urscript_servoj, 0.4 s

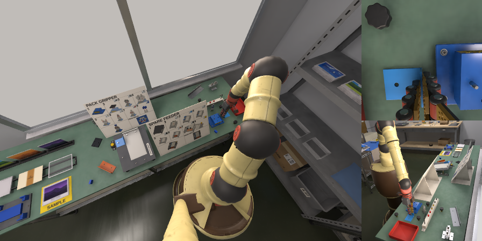R joints 26 31 35 86 1 28 -43, 543 -253 27, 0 0 -100, -28 96 0, 2. Torso joints 260. Base. Camera 43 179 953, 47 -6 -88, -13 -99 0
servoj([0.4622, 0.5489, 0.6108, 1.4966, 0.0104, 0.4823, -0.7567])
rq_move(251)
set_torso([0.260])
set_base([0.000, 0.000, 0.0000])

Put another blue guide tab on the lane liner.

servoj([0.4636, 0.5201, 0.6030, 1.5118, 0.0109, 0.5033, -0.7585])
rq_move(255)
